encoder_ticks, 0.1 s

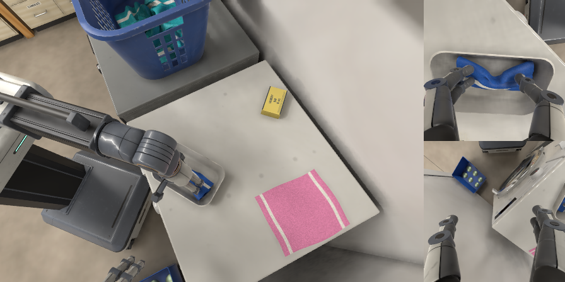R joints -6 104 196 0 -104 -84, 644 -107 1024, 0 0 -100, 0 100 0, 126, tips 0 -75 146, 12 74 147, -12 74 147. L joints 0 92 166 0 -91 -11, 638 171 887, 0 0 -100, -98 18 0, 71, tips 0 45 145, 12 -43 146, -12 -43 146. Torso joints 607. Camera 801 94 1508, -18 32 -93, 94 33 -7
1979,3235,196,2048,860,1093,126,0,-75,146,12,74,147,-12,74,147,2050,3090,166,2048,1009,1928,71,0,45,145,12,-43,146,-12,-43,146,607

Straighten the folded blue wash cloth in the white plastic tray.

1979,3235,196,2048,860,1093,126,0,-75,146,12,74,147,-12,74,147,2049,3087,166,2048,1012,1929,72,0,45,145,12,-44,146,-12,-44,146,607
